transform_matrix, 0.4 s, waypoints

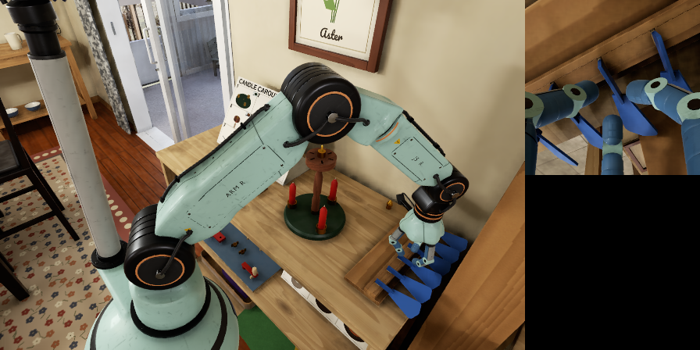R 489 -285 76, 5 0 -100, 53 -85 3, 27, tips 0 -21 146, 18 11 147, -18 11 146. Base. Camera -120 -402 735, 52 59 -62, 74 -68 -2
matrix: 0.846 0.531 0.048 0.489 0.532 -0.847 -0.003 -0.285 0.039 0.029 -0.999 0.076; gripper: 0.027; thumb: 0.000 -0.021 0.146; index: 0.018 0.011 0.147; middle: -0.018 0.011 0.146
base: 0.000 0.000 0.000

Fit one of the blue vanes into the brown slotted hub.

matrix: 0.841 0.538 0.048 0.487 0.539 -0.842 -0.003 -0.282 0.039 0.028 -0.999 0.048; thumb: 0.000 -0.022 0.146; index: 0.019 0.011 0.147; middle: -0.018 0.011 0.147
